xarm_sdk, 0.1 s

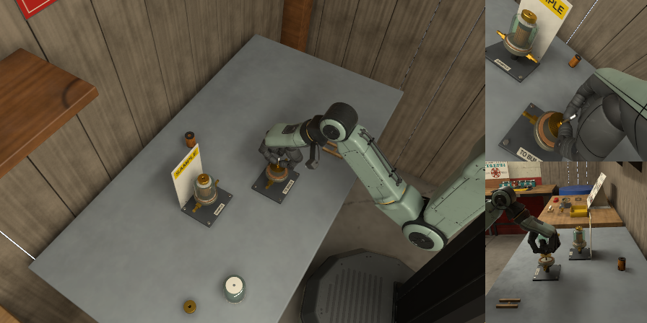R 484 -113 87, 0 0 -100, 97 -26 0, 0, tips 23 42 128, 25 66 131, 8 52 82, -13 50 72. Camera 414 503 974, 16 -55 -82, -96 -27 0
arm.set_servo_cartesian([483.8, -112.6, 87.5, 179.8, -0.2, 75.0])
arm.set_gripper_position(0)
arm.move_thumb(22.7, 41.7, 128.5)
arm.move_index(24.7, 65.9, 130.7)
arm.move_middle(8.3, 52.5, 81.9)
arm.move_ring(-13.4, 50.0, 72.5)

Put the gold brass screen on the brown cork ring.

arm.set_servo_cartesian([483.8, -112.6, 81.4, 179.8, -0.2, 75.0])
arm.move_thumb(22.7, 43.7, 127.6)
arm.move_index(25.3, 63.8, 129.0)
arm.move_middle(8.2, 52.3, 81.2)
arm.move_ring(-13.4, 50.0, 72.6)
